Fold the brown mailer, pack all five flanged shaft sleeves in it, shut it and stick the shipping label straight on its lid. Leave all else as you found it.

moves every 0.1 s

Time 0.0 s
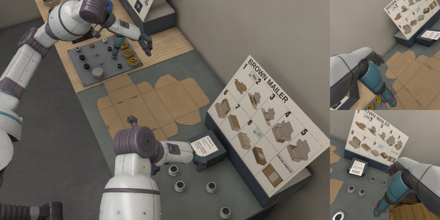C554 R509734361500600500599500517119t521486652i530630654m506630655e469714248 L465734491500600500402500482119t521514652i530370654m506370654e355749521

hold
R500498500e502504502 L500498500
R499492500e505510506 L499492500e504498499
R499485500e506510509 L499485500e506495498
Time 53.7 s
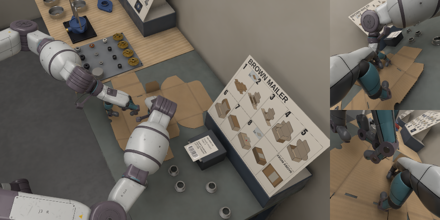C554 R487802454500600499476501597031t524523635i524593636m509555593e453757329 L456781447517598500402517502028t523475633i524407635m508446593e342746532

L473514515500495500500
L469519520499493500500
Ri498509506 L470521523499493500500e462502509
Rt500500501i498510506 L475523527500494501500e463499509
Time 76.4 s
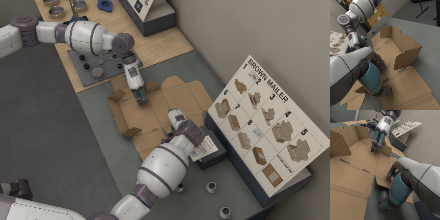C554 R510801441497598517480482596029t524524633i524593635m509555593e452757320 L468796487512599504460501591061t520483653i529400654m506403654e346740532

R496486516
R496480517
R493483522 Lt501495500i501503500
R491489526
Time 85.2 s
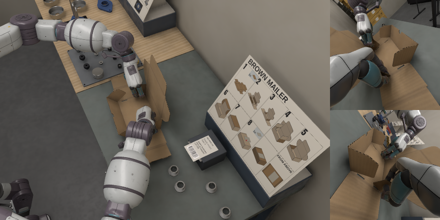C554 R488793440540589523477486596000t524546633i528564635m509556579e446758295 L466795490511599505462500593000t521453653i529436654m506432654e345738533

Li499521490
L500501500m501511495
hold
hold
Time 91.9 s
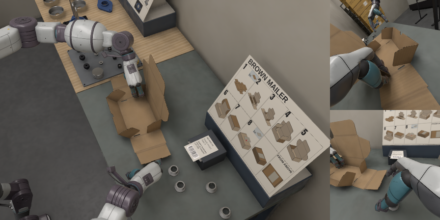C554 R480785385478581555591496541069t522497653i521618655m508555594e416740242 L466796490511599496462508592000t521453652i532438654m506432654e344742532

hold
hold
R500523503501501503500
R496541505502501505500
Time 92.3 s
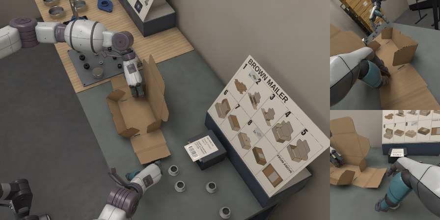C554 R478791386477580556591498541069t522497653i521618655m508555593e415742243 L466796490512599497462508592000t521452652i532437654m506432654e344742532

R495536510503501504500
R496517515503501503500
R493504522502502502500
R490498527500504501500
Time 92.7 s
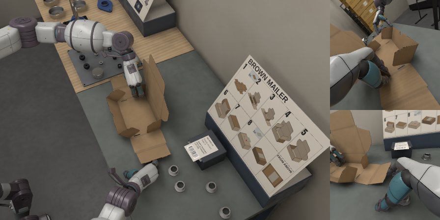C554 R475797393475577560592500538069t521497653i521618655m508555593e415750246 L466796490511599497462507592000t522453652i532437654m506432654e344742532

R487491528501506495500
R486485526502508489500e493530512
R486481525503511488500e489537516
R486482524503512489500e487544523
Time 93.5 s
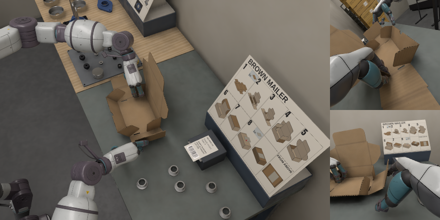C554 R465785410513575565596475511070t521497653i521620654m508555593e408780263 L466796490512599496462508592000t522453652i532437654m506433654e344742532

R492499514501508494500i501497501
R492500514501509494500
R492500514501509494500i501496501
R493501515501509494500
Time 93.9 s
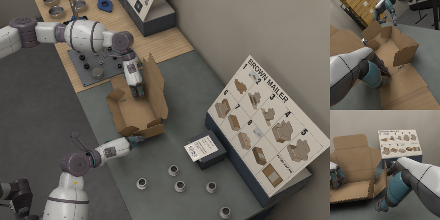C554 R462783415528572563594466497069t521497653i521619655m508555593e402793274 L466796490512599496462508592000t522453652i532437654m506433654e344742532

R493503517501511494500e482532537
R494503520502513494500i501497500e481532542
R505503520503507495500e490520530
R518503519504499496500i501497500e502505511
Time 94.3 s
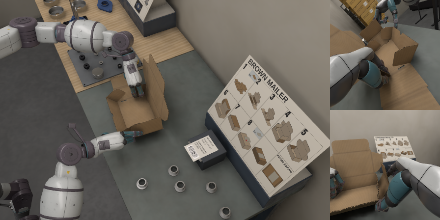C554 R462783423542566562590459484068t521497653i522616655m508555593e396805289 L466796490512599496462508592000t521452652i532437654m506432654e344742532

R521504515505494497500i501499500e507495497
R518504510505492498500
R516503508505492498500t500501500i501501500
R515503509506491499500
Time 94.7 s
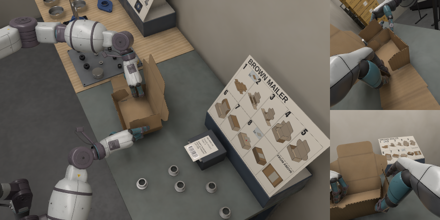C554 R469782427537560571589456491068t521497653i522616655m508555593e399802286 L466796490512599497462507592000t521452652i532437654m506432654e344742532

R512504508506490500500i500501500
R508504506506488500500i500501500
R506504505507487500500
R505503505507487500500t501502500e508484481
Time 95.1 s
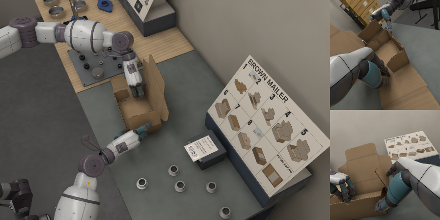C554 R470782429524552582590456502069t521497653i522618654m508555593e401797279 L466796490512599497462507592000t521452652i532437654m506432654e344742532

R505503505506488502500i500501500
R505503506505488503500
R505503507505488504500i499500501
R505503507505488504500t501502501
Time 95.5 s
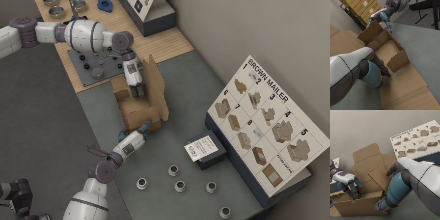C554 R470782431507546589590458515069t521497653i522619655m508555593e407790273 L466796490512599497462508592000t522452652i532437654m506432654e344742532

R505504507503489505500
R505505507501491506500i500499500
R505505507500492506500t500503501i500502500
R504506507499492506500t500505500i500499500m501500497
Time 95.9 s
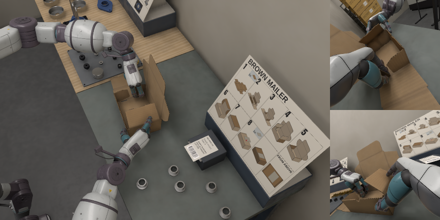C554 R471783433492543590590464525069t521498654i521620655m508555593e415781271 L466796490512599497462507592000t522453652i532437654m506432654e345742532

R504505506499495504500m501499496
hold
Rm500500496
R502503503499499501500
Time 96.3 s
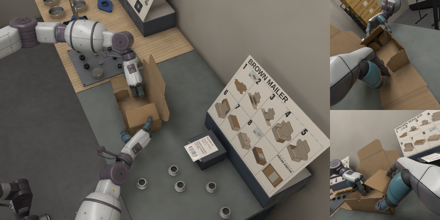C554 R471783433489543590590466528068t521499653i521620655m509554588e418777270 L466796490512599497462507592000t522452652i532437654m506432654e345742532

Rt500502501i500498501m500500497
Ri500499501m500500499
R502504505499499502500t500501500i500499500
R502506508497495506500t500503500i500498500m500500501
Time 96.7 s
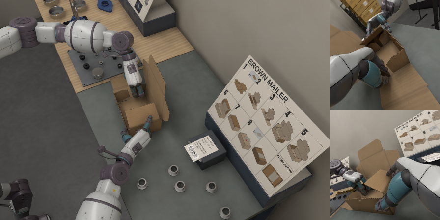C554 R471783434487543589590468529068t521499653i521621655m509554587e419776270 L466796490512599497462507592000t522452652i532437654m506432654e345742532

R503509510494493509500m499500500
R503509509490495509500t500503501i500496501m500500499e531463503
R502509507487499507500e524471505
R500507506485501503500e522474507
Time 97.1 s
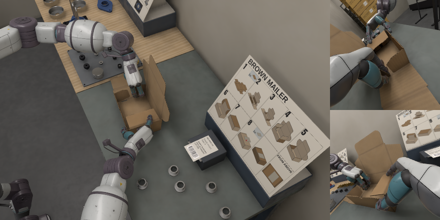C554 R470785436478552583591481536066t521500654i522620655m509554586e430763271 L466796490511599497462507592000t522452652i532437654m506432654e345742532

R501505505482502499500
R501505505481502498500
R501505505481502498500
R501506505481502498500
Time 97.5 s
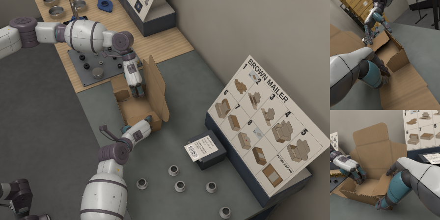C554 R470785436484572568592486537065t521501654i524621655m509554586e438755275 L466796490512599497462507592000t521452652i532437654m506432654e345742532

R501507505480502498500
R502508504480503498500
R502507504480502498500
R502504504480501497500e519486529
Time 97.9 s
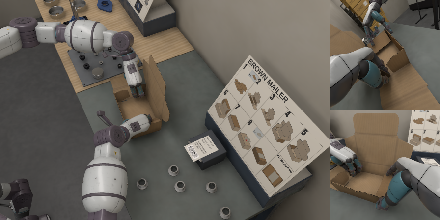C554 R470787436489588546593492537064t521502654i523619655m509554586e445751285 L466796490511599497462507592000t522452652i532437654m506432654e345742532

R502503504480501497500t501500500e519484531
R501503504481501496500
R502503503481501496500
R502504502484500498500
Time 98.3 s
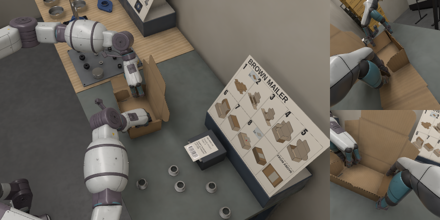C554 R470787436495598521593496538064t522502654i523619655m509554586e452746297 L466796490511599497462508592000t522452652i532437654m506432654e345742532

R502503502487499499500
R502503502489499499500i499497500
R503503503489499499500
R502505504486498498500
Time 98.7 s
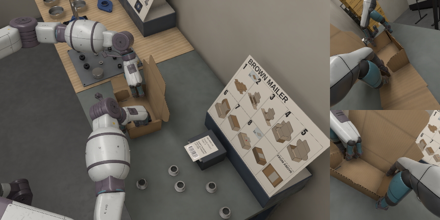C554 R470787435497600504592501540064t522502654i523618655m509554586e456743306 L466796490511599497462508592000t522452652i532437654m506432654e345742532

R501507506483497498500e509488532
R500509508482496498500e510482536
R500510508482495498500e509482536
R500509507485495499500e506487530
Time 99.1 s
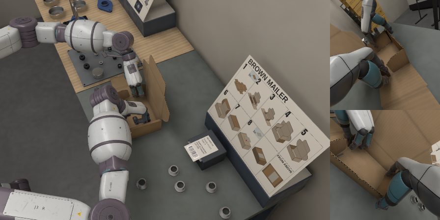C554 R469790437500598479589509545063t522502654i522617655m509554586e460736320 L466796490512599496462508592000t522452652i532437654m506432654e345742532

R500508506488496500500e504492523
R501507505490497500500
R500508505490498499500
R500508506487497497500
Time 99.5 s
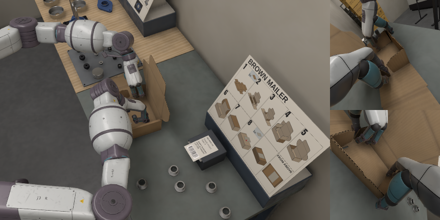C554 R468792437503593464587516547063t522502654i522617655m509554586e461734330 L466796490511599497462508592000t522452652i532437654m506432654e345742532

R500510505484496496500
R500507504485498496500
R501504502488500496500t500501500
R503502500493504497500t500500499e500493515
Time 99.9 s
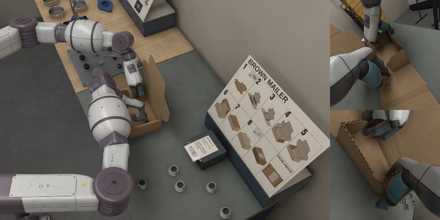C554 R467793437509584446587520546063t522502654i522617655m509554586e462732342 L466796490512599496462508592000t522452652i532437654m506432654e345742532

R505500497498507498500e502487506
R506499496500509499500e503482504
R506499496501510500500t500496500i499501499m500500507e503481504
R506500497500509500500e502485503
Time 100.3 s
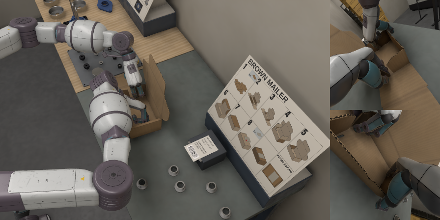C554 R468792435503584446592518534066t522500653i524618655m509554589e463725344 L466796490512599496462508592000t522452652i532437654m506432654e345742532

R505501497500507500500i498501499e501490503
Rt500499500
R503503501499499500500 L503503501500500500500
hold
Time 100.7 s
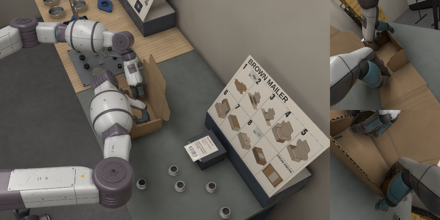C554 R469792436503584446592519533068t522498653i523619654m509554593e463722345 L467795489512599497463507592000t522452652i532437654m506432654e345742532

Ri495499500 L502503501
R499500499500501500500i496499500
Ri496498500
hold
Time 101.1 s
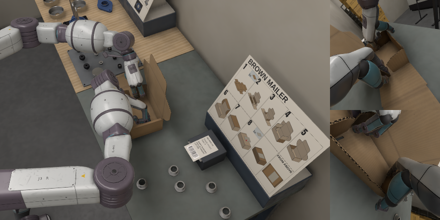C554 R469792436503584446592519533068t522498653i520619654m509554593e463722345 L467796489512599496463508592000t522452652i532437654m506432654e345742532

L499504501
R501502498500503500500i499498500 L497513501499500502500
R501502496500505500500i499498500e500497501 L495523501
R502502496i498497500 L495525501499500502500
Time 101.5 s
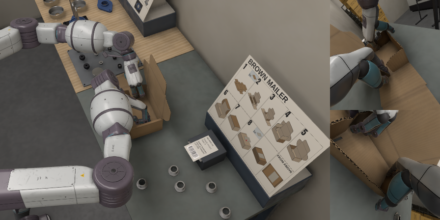C554 R468791435501584446593519531069t522498653i523621654m509554593e463721345 L466796489512599495463509592000t521452652i532437654m505431654e345742532

hold
Ri496494500
R503503498 L496525501
R503501498t500498500i496495501 Lt504472489i497519491m501511495
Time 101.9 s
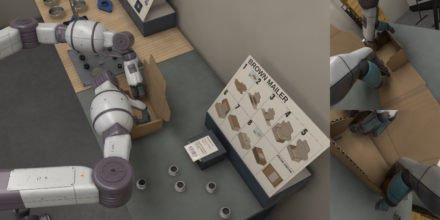C554 R469792435501584446593519531069t522498653i523621654m509554593e463721345 L466796489512599495463509592000t520451652i532437654m505431654e345742531

R507498497506502499500t500496500i495498501 Lt504479493i497515494m501508497
R512494496513502499500 Lt503485496i498511496m501506498
R513493494517503500500 L497525501t503489497i499509497m501506498
R511495494518504501500i494502499 Lt503492498i500508497m500505498
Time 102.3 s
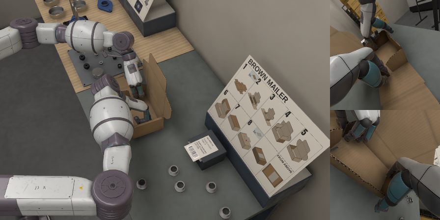C554 R471789435501593464593512535071t522494653i520618655m508554593e464722335 L466796489511599494463510592000t519450652i530435655m506430655e345743531

R509497493517505502500i496503499e499507462 Lt503494498i500508497m500505498
R509497493517505502500e498506462 Lt503495499i500507498m500504498
R507502493516503501500i499503499e497508465 Lt503497500
R503511496513501500500i500503499 Lt503498500i499508497
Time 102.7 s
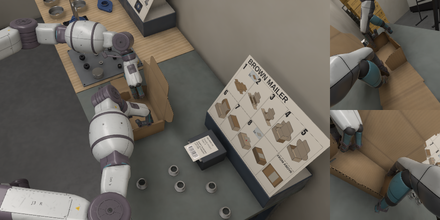C554 R472789434500599486593505535073t522494653i519620655m509555593e463725320 L466796489512599494463510592000t518449652i530434656m506428656e344743531

R503518499
R503524499502502500500i500503499 L498524503500500502500t504499500i500507497
R503524499
R502522498i501502499 L499524503
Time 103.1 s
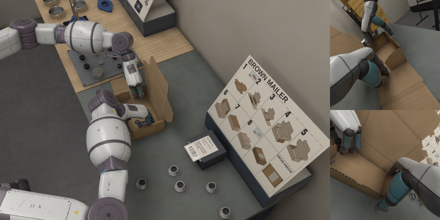C554 R473789434506599490594498535074t522494653i519622654m509554593e462727317 L466796489512599494462510592000t518449651i530433656m505428656e344743531

R502511498 Li500507498
R502500498497502506500i501501500 Lt504500501
R501498498i501499501e501494500
R499500499
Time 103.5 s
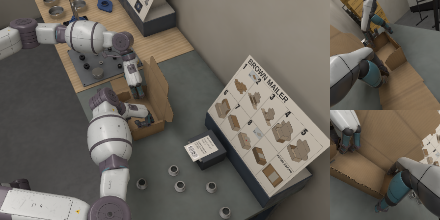C554 R472788433502599487594503534075t522494653i522624654m509554593e462726317 L466796489511599494462510592000t518449651i530432656m505427656e344743532

R500506500501500503500i500497501 Lm500506498
R501513501i499497501
R502518501501500501500i499497500
R502524501
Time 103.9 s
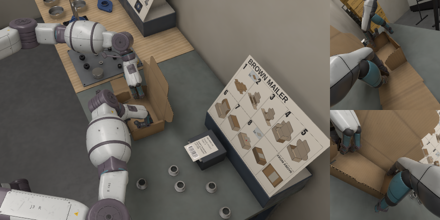C554 R471789433504599490594500534073t522494653i522621655m509554592e462727316 L465796489512599495462509592000t518449651i530432656m505427656e344743532

R501524500
R501524500
Ri499500500m499500501
hold
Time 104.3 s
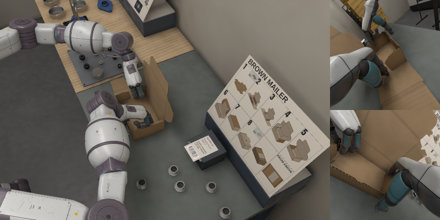C554 R472789434506599491594497534073t522494653i522620655m509554593e462727316 L465796489512599495462509592000t518449651i530432656m505427656e344743531

hold
R506510498497497507500i498501500 Lt504498500i500509497m501507497
R510500497496495507500e501490492 Lt505488496i499516494m501510496
R512498499i498501500 Lt506478491i499523490m501514494
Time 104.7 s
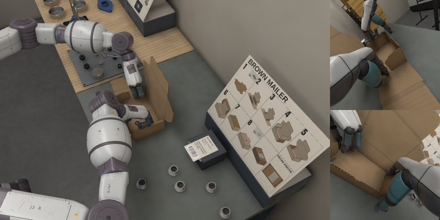C554 R473788433503599488592502539072t522494653i522619656m508554593e462726315 L465796489512599495462509592000t518448651i529432656m505427656e344743532

R511499501 Lt507474489i499526488m501516493
R507502502499500502500i497504499
R505504501i497506498
R505509501501501501500m500500499
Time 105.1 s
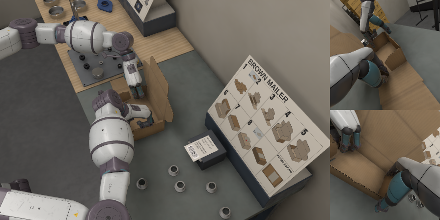C554 R474788433501599488592504540072t522494653i522620656m508554593e462725315 L465796489512599494462510592000t517448651i529432656m505428656e344743532

R505514500502502501500i497505497
R504519499i497505497
R503524499i497507496
R503524499i497508495m501500501
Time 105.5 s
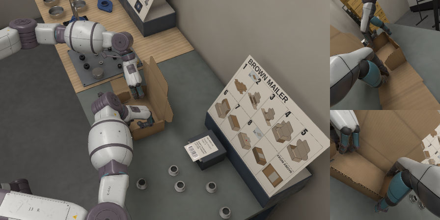C554 R474790433504599491592499539072t522494653i522620655m508554592e461727313 L465796489512599494462510592000t517448651i529432656m505428656e344743531

hold
Ri497507496
Ri497505498m500501501
hold
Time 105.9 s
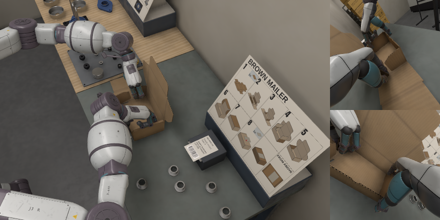C554 R474790433506599491592498539075t522494653i521625652m509554592e461727314 L465796489512599494462510592000t517448651i529432656m505428656e344743531

Ri498502500
Ri498501501
hold
Ri498500501m499500502
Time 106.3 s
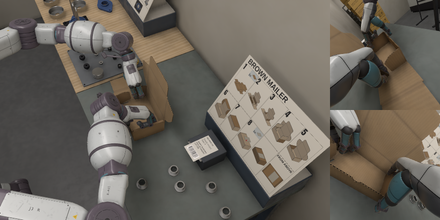C554 R474790433506599491592498539075t522494653i521625653m509555592e461727314 L465796489512599494462510592000t517448651i529432656m505428656e344743531

R503514499498502506500
R502500501i498499501e501494503
R499490506e502491507
R495483510i498496501e503490511
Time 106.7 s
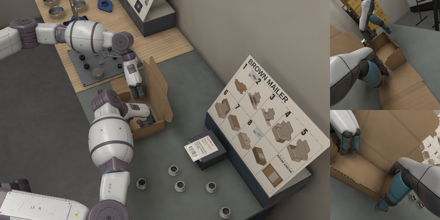C554 R473786434502599490592502538075t522494653i520624654m508555594e462725315 L465796489511599494462510592000t518448651i529432656m505428656e344743532

R493479509m500500499e503489509
R495476506500500501500i502498500e502487504
R498477502500495501500
R502482499501488501500
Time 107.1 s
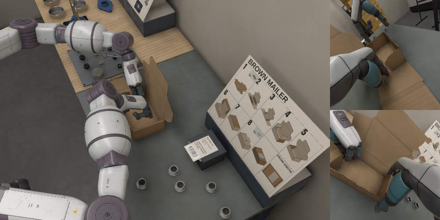C554 R470775436502600490590503543073t522494653i521621655m508555593e463720316 L465796489511599494462510592000t517448651i529432656m505428656e344743532

R505487497503484502500
R507493497504483502500
R507496497503483502500
R507496498503483502500
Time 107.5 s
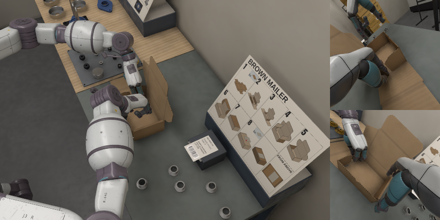C554 R472770434502600495576502565073t522494653i521621654m508555593e461718305 L465796489511599494462510592000t517448651i529432656m505428656e344743532

R507496499504482503500e495496476
R507497498503482503500e495496477
R507498498503487502500e496497485
Re498499493
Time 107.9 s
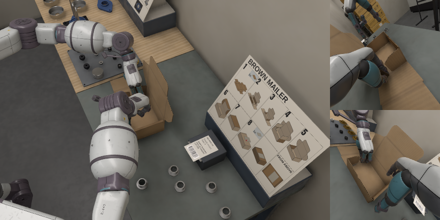C554 R474768432500600500561500580073t522494653i521621654m508555593e459716297 L465796489511599494462510592000t517448651i529432656m505428656e344743532

hold
hold
hold
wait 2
R503504503
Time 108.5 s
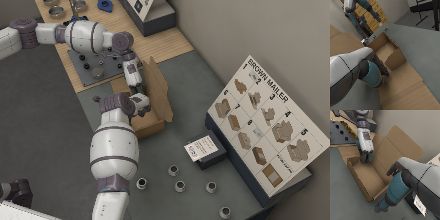C554 R474768432500600500561500580073t522494653i521621654m508555593e459716296 L465796489511599494462510592000t517448651i529432656m505428656e344743532

R503505503
hold
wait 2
Ri501501500m500500501
Rt500498500i503503500m500502516
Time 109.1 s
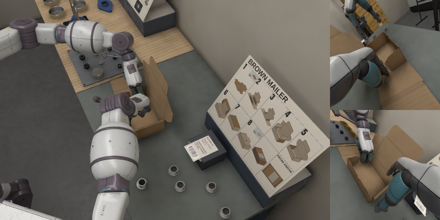C554 R474769433500600500561500580074t522494653i522622654m508554594e459717296 L465796489511599494462510592000t517448651i529432656m505428656e344743532

Rt500495499i506506499m499514540
Rt500493499i507507500m498551556
Rt500494499m498564543
Ri503503500m499554520
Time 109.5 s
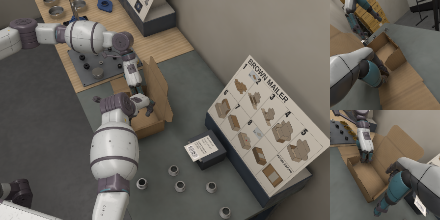C554 R474769432500600500561500580111t521487652i529629653m506608654e459717296 L465796489511599494462510592000t517448651i529432656m505428656e344743532

Rm500531503
Rm500515500
hold
hold
